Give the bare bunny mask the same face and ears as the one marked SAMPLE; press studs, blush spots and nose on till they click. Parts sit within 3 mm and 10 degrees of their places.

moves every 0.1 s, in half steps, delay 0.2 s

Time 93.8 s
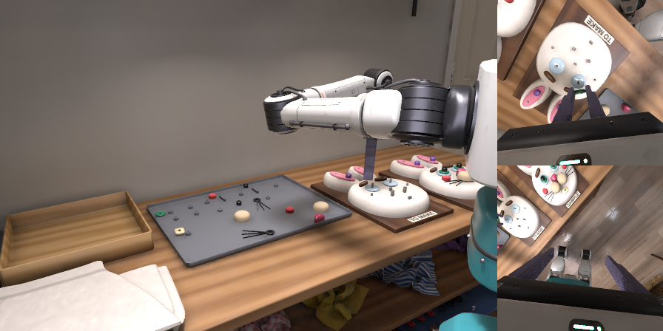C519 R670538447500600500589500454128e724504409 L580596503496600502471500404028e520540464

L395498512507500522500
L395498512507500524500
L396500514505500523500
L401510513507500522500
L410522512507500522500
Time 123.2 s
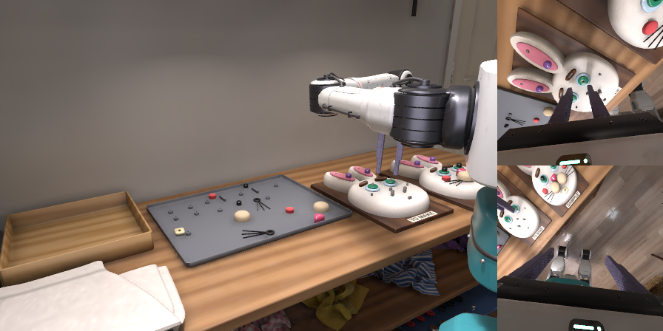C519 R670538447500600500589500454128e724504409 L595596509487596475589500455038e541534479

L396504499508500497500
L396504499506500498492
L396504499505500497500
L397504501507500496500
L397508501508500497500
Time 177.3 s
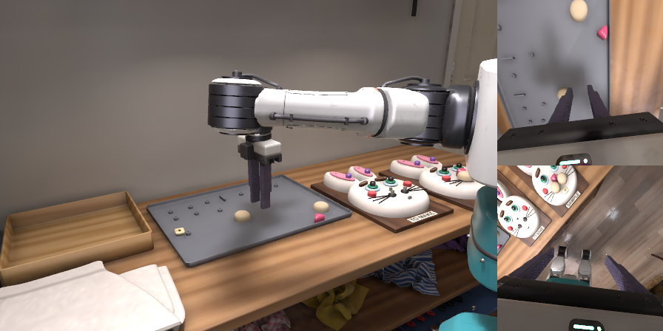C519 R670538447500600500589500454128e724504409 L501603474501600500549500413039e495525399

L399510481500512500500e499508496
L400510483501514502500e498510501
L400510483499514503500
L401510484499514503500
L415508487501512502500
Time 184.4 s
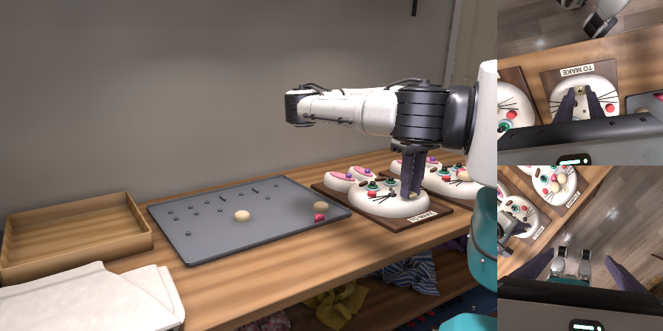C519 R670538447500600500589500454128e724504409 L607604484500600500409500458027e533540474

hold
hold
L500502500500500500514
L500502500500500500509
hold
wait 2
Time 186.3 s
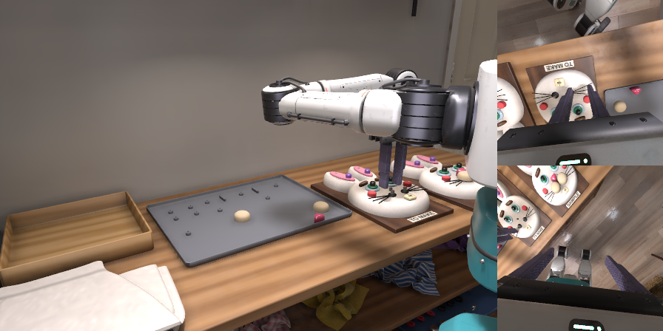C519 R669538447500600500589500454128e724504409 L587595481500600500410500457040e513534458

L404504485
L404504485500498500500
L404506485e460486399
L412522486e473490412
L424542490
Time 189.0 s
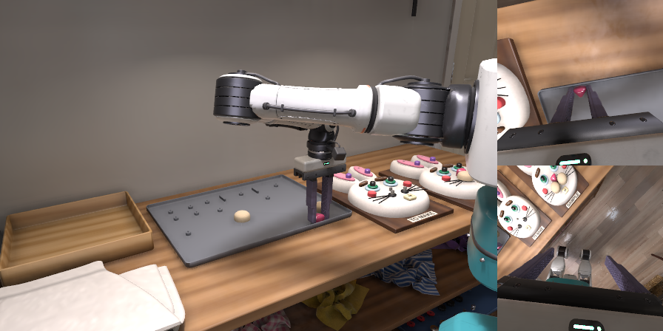C519 R669538447500600500589500454128e725504409 L544615475500600500410500455032e496526422

hold
hold
hold
L500478500
L501454502500496500500
L509450503500476500500
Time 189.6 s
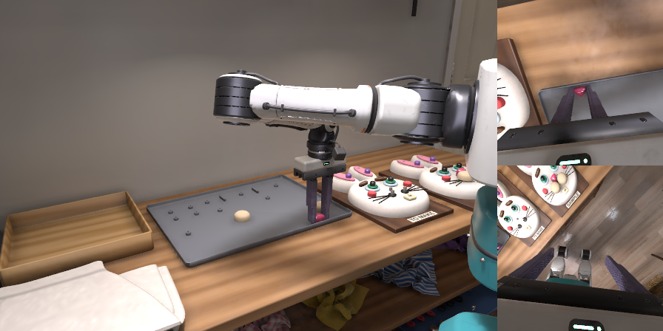C519 R669538447500600500589500454128e725504409 L544613475500600500410500455031e496526421

L517460508500452500500e501508509
L527468511500440500500e503516522
L532474512499438498500
L536478515500438500500
L537482516500436500500
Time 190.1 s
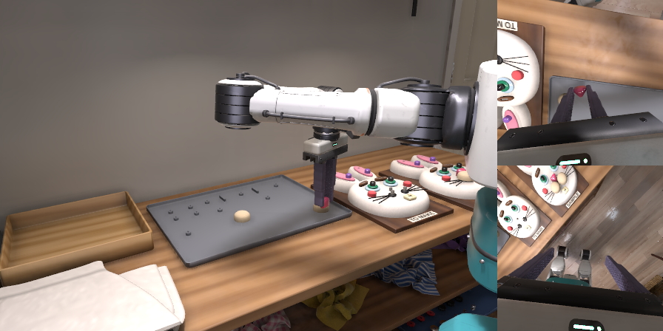C519 R669538447500600500589500454128e724504409 L551601477500600500442500418031e496528424

L540484517500436500500
L539484515499436498500
L539484515500436500500
L540486517500438500500
L540488517502438499500
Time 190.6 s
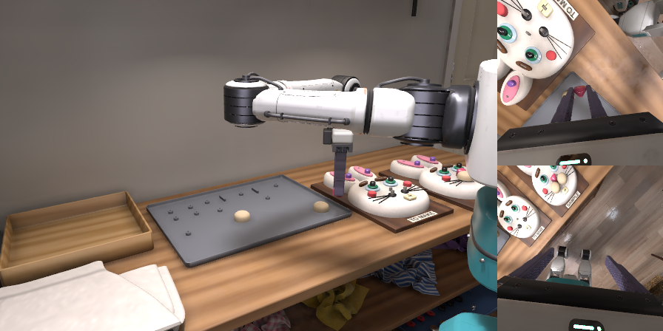C519 R669538447500600500589500454128e724504409 L560597481500600500493500400031e500530437

L541490518502436499500
L541494518500436500500
L541496518500436500500
L540498517502436499500
L542500516502436499500
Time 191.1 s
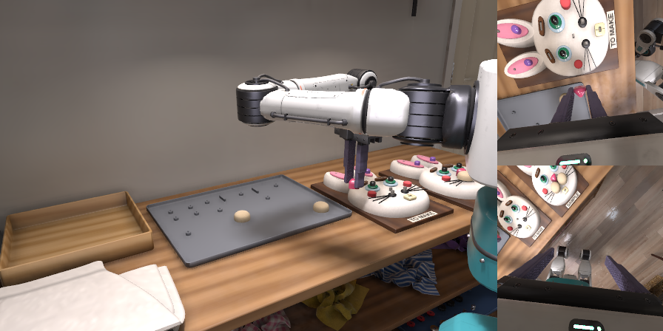C519 R670538447500600500589500454128e724504409 L572595486500600500552500414031e507532449

L543502517500438500500
L543502517500438500500
L543502517500436500500e530500538
L541502518502436499500e531500532
L541502518502436499500
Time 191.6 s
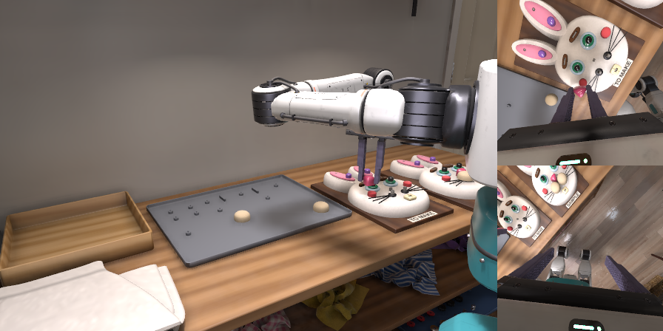C519 R669538447500600500589500454128e724504409 L583595491500600500591500459031e515534460

L542502516499436498500
L542502516500438500500
L540502517500438500500
L541502518502438499500
L537502516502444499500
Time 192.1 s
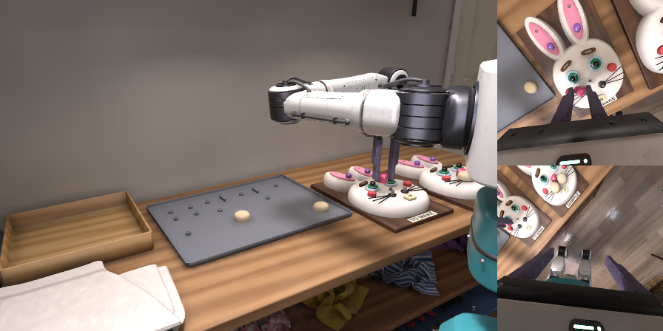C519 R670538447500600500589500454128e724504409 L596596496500600500597500524031e525536469

L523500509500466500500
L508500502500488500500
hold
L500500500
hold
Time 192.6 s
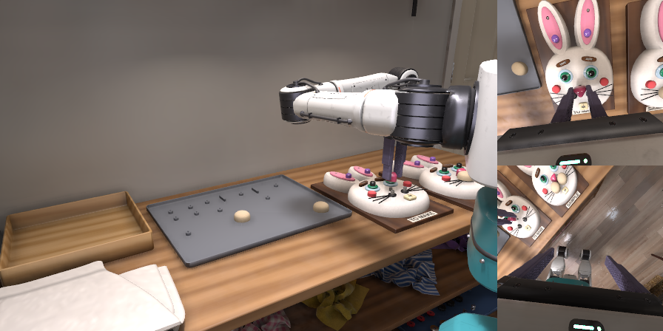C519 R669538447500600500589500454128e724504409 L600596498500600500590500545031e530537472

L500508500
L498516501
L498520501
L500520500
L500516500
L500514500
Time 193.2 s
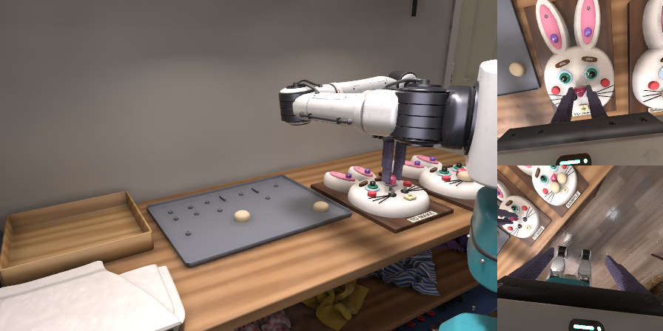C519 R669538447500600500589500454128e724504409 L600600498500600500590500544031e530538472

L500514500
L500516500
L500516500
L500514500
L500512500
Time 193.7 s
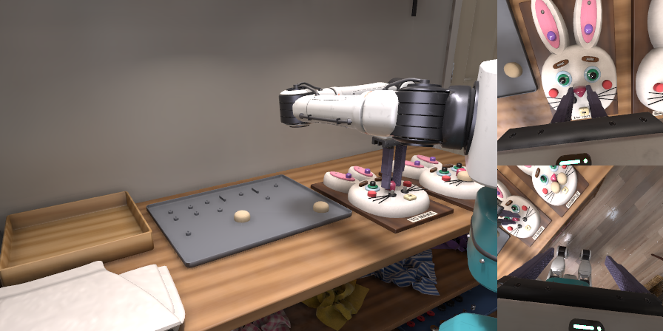C519 R670538447500600500589500454128e724504409 L600604498500600500590500544031e530539472

hold
hold
L500506500
L500502500499500498514
L500502500499500498509
hold
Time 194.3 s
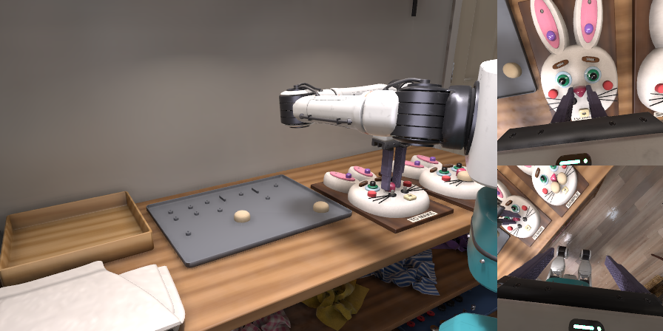C519 R670538447500600500589500454128e724504409 L600604498500600500590500544031e530539472

hold
hold
hold
hold
hold
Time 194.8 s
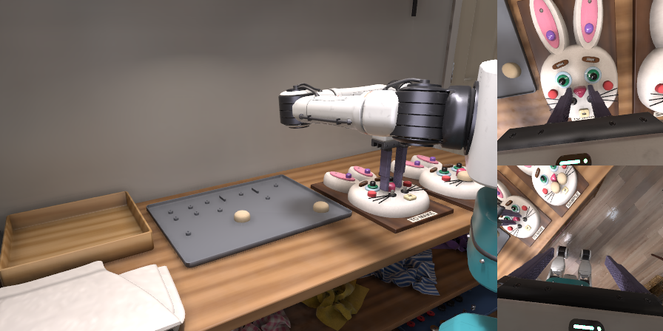C519 R670538447500600500589500454128e724504409 L600604498500600500590500544040e530540472

L497472499
L487448499500502500503e493476497
L453456498501506502500
L416476496500508500507
L396492495500510500500
L393502494498510501507
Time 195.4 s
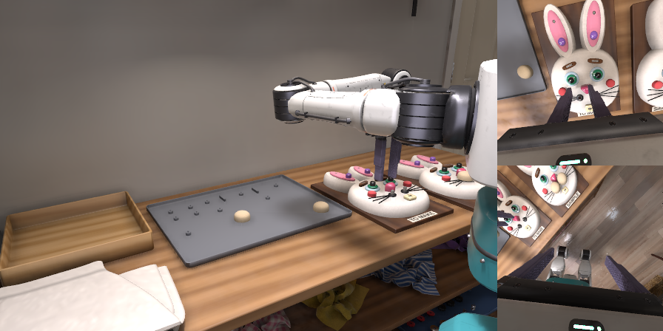C519 R670538447500600500589500454128e724504409 L590595498500600500591500541043e522535466

L396506495498510501500
L397510496500508500503
L402528493500508500500
L412546494500510500500
L431550498499508503500
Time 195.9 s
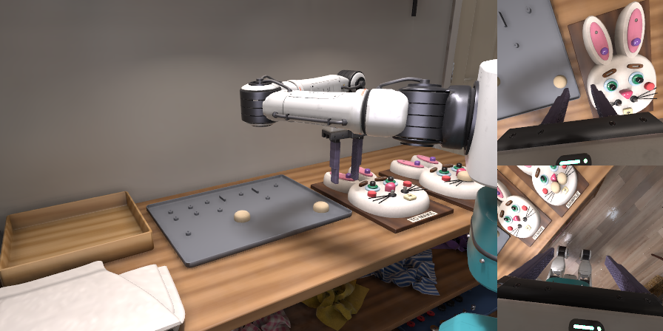C519 R669538447500600500589500454128e724504409 L559600496501600500595499532053e505532446

L451544499499506503500
L474526500
L490508499500500500505
hold
hold
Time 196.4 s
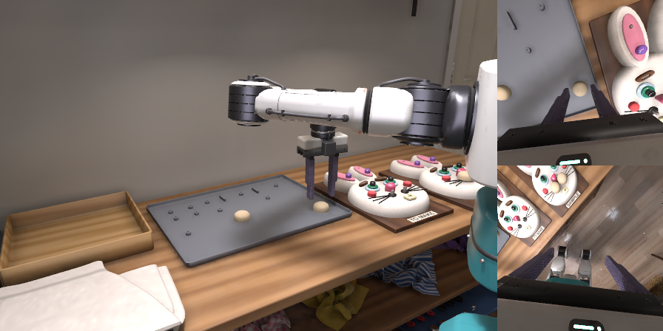C519 R669538447500600500589500454128e724504409 L550608495500600500596500528053e501530439

hold
L503500501500500500497
hold
L500500500
hold
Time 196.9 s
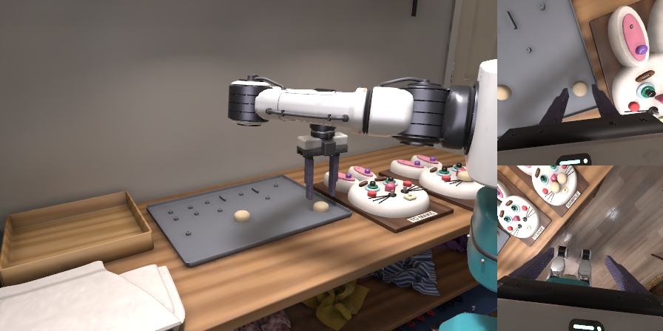C519 R670538447500600500589500454128e724504409 L550608495500600499596500528058e501530439

hold
L501516494500500500497
L502530489
L502532492
L501526497502500499497
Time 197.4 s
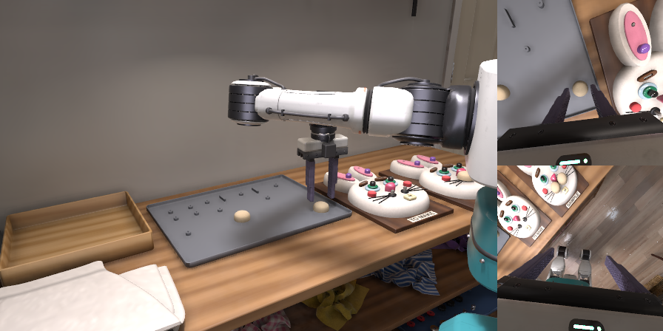C519 R669538447500600500589500454128e724504409 L550611494500600499596500528052e501530439

L500520500
L500512500
hold
hold
L500500500500500500495
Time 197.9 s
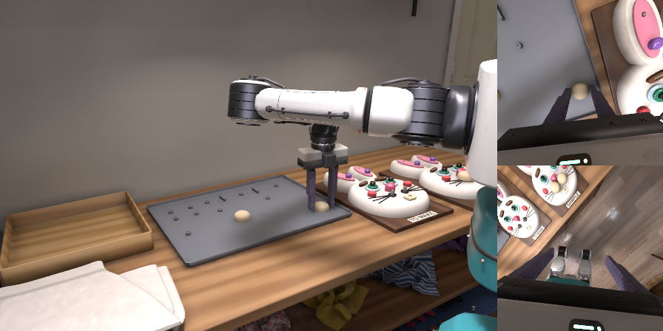C519 R669538447500600500589500454128e724504409 L550616494500600500596500528049e501530439

hold
L500500500500500500490
hold
hold
hold
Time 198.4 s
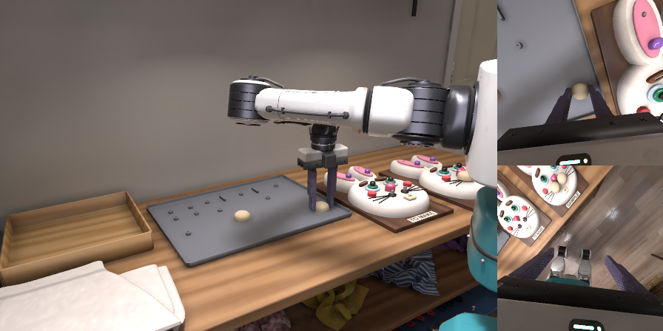C519 R670538447500600500589500454128e724504409 L550616494500600500596500528043e501530439

L500472500
L503440501
L518420498
L539416493
L569438492
L594468490498500501500
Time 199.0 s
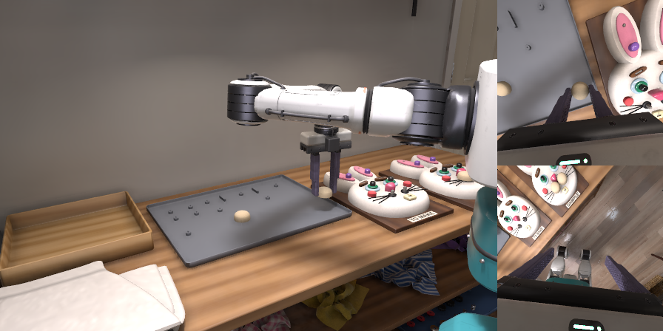C519 R669538447500600500589500454128e724504409 L556598493501600501596499528043e501530439

L606492490
L609502490e554516577
L608506489e560512576
L607506487
L592504490
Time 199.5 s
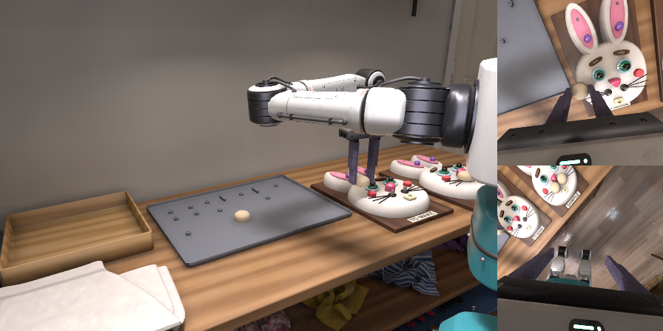C519 R669538447500600500589500454128e725504409 L582596491499600500596501528043e515534460

L570504494
L538502496
hold
L500500500
hold
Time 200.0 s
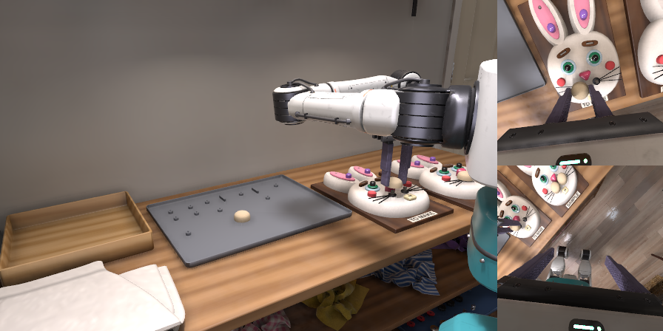C519 R670538447500600500589500454128e724504409 L598597489500600500596500528043e526537470

L500502500
L500510500
L500518500
L500518500
L500514500
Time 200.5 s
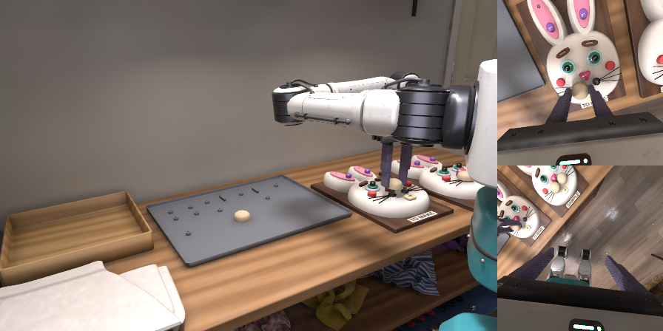C519 R669538447500600500589500454128e724504409 L598599489500600500596500528043e526537469

L500512500
L500514500
L500514500
L500512500
L500508500
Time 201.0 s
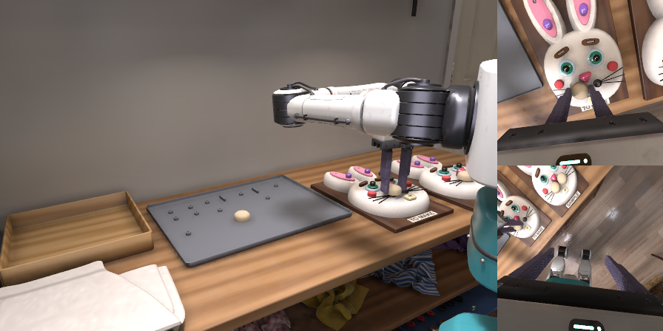C519 R670538447500600500589500454128e724504409 L598603489500600500596500528043e526538469

hold
hold
L500502500500500500514
L500502500500500500509
hold
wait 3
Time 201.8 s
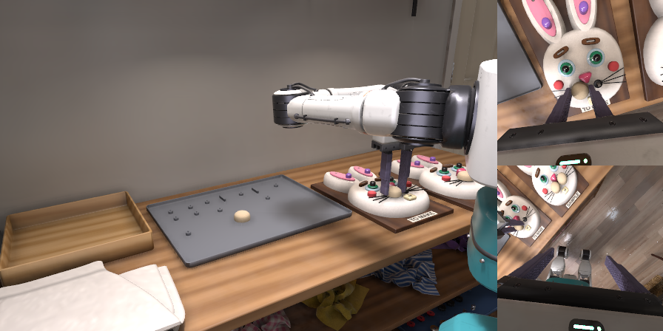C519 R670538447500600500589500454128e724504409 L598603489500600500596500528047e526539469

hold
hold
L496472501
L486448500500502500500
L448456498500506500500
L412476498500508500500
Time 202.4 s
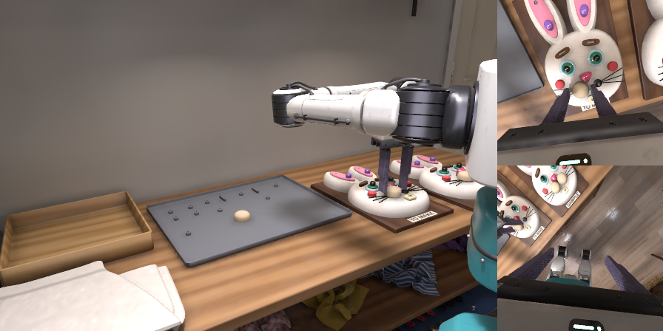C519 R670538447500600500589500454128e724504409 L595597489500600500596500527052e524537468

L394494499500506500500
L392504497498506501504
L392508497498508501500
L391510498500508500500
L391514498500508500500
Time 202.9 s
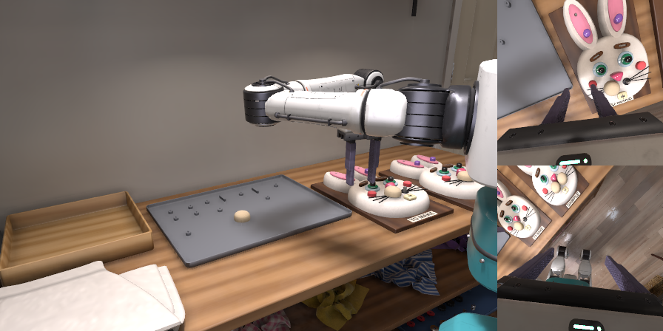C519 R670538447500600500589500454128e725504409 L569596489500600500598500521052e506532448

L392516497499508503504e465486422
L392516497501508502497e475488426
L394518499500508500500e479486428
L392520497498508501500e486488442
L394518499501508502500e491492451
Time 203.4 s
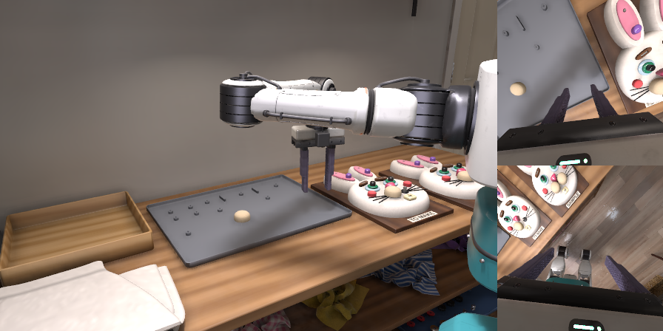C519 R669538447500600500589500454128e724504409 L536601487501600500599499513053e497527425

L394516499501506502500e492490452
L392518497501506502500e495494460
L392518497501508502500e497494471
L395516497501508502504e499496484
L411514499501506502500e499502491
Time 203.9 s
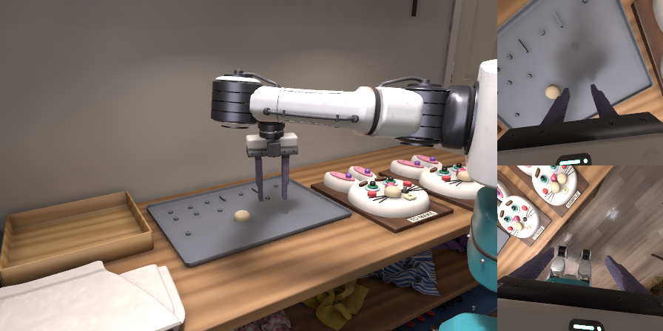C519 R669538447500600500589500454128e724504409 L506606486501600500600499506053e495525414

L431512498501506502500
L461506499501504502497
hold
hold
L501500502498500501507
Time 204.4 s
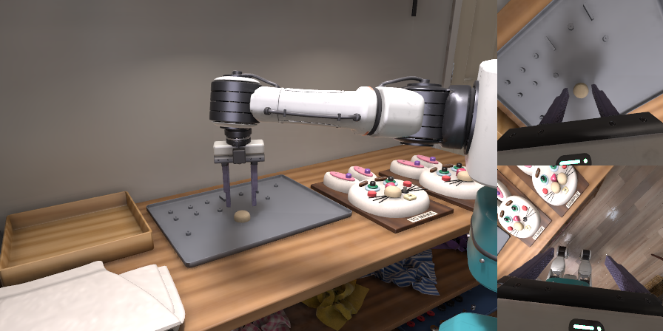C519 R669538447500600500589500454128e725504409 L494608486500600500600500502057e495525412

L500500500
hold
hold
L501514494
L503530491
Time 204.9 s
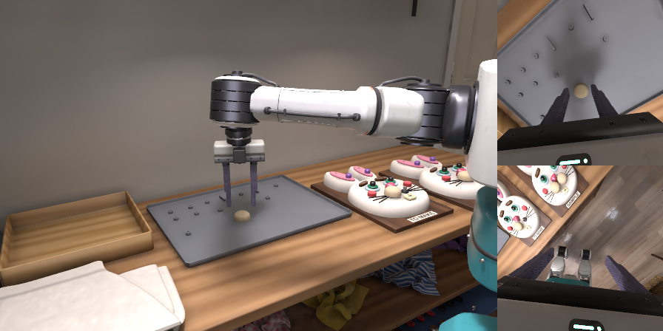C519 R670538447500600500589500454128e725504409 L494608486500600500600500502054e495525413

L503532493
L501526497500500500494
L498518501
L498512501
L500506500502500499504
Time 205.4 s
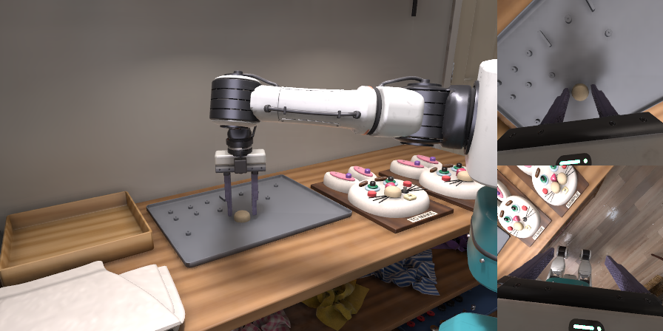C519 R669538447500600500589500454128e724504409 L494615485500600499600500502050e495525413

hold
hold
L500500500500500500496
hold
L500500500500500500490
